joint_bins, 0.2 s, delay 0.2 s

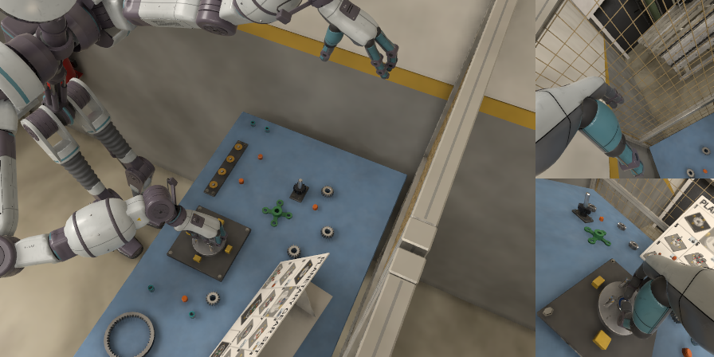R joints 73 48 -64 113 42 -66 41, 699 -131 31, 0 1 -100, 94 35 1, 0, tips 24 45 133, 27 72 135, 9 54 93. L joints 127 8 -35 42 22 -100 15, 952 189 668, 7 17 -98, -98 -15 -10, 119, tips 21 14 152, 30 -130 154, 6 -130 154. Torso joints 483. Camera 1253 -597 1458, -31 45 -84, 83 56 -1

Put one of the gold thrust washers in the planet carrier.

133 123 128 135 131 118 129 0 128 128 128 128 128 128 128 128 128 128 128 128 127 128 129 128 255 128 128 128 128 128 128 128 128 128 128
